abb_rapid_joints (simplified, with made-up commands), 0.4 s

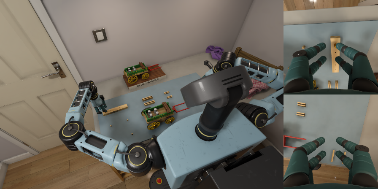R joints 147 90 -129 134 -89 86 -55, 401 -306 986, 34 6 -94, 17 -98 0, 24, tips 19 -20 131, 19 20 131, -19 20 131, -19 -20 131. L joints 95 56 -99 74 -79 84 13, 541 358 882, -2 -12 -99, 100 -6 -1, 21, tips 19 19 131, 19 -19 131, -19 -18 131, -19 19 131. Torso joints 625. Base. Camera -101 240 1629, 66 -17 -74, -33 -94 -8
T_ROB_R: MoveAbsJ [146.7,90.0,-129.2,134.2,-89.3,85.9,-55.3], v10, fine, tool0;
T_ROB_R: g_MoveTo 24.1;
T_ROB_R: Set_thumb [18.9,-20.3,131.0];
T_ROB_R: Set_index [18.6,20.0,131.3];
T_ROB_R: Set_middle [-18.6,19.6,130.9];
T_ROB_R: Set_ring [-18.6,-19.7,130.8];
T_ROB_L: MoveAbsJ [94.6,56.2,-99.0,74.2,-79.5,84.4,13.4], v10, fine, tool0;
T_ROB_L: g_MoveTo 21.3;
T_ROB_L: Set_thumb [18.6,18.7,131.3];
T_ROB_L: Set_index [18.6,-18.7,130.9];
T_ROB_L: Set_middle [-18.6,-18.4,131.4];
T_ROB_L: Set_ring [-18.6,18.9,130.7];
Set_torso [625.3];
Set_base [0.0,0.0,0.0];

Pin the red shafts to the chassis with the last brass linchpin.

T_ROB_R: MoveAbsJ [146.7,90.1,-129.2,134.2,-89.3,86.0,-55.3], v10, fine, tool0;
T_ROB_R: Set_thumb [18.9,-20.6,131.0];
T_ROB_R: Set_index [18.6,19.5,131.3];
T_ROB_R: Set_middle [-18.6,19.5,130.9];
T_ROB_R: Set_ring [-18.6,-19.2,130.8];
T_ROB_L: MoveAbsJ [91.8,54.6,-99.4,69.0,-80.0,81.5,13.0], v80, fine, tool0;
T_ROB_L: Set_index [18.6,-18.8,130.9];
T_ROB_L: Set_middle [-18.6,-18.1,131.3];
T_ROB_L: Set_ring [-18.6,19.0,130.6];
Set_base [0.0,0.2,0.0];
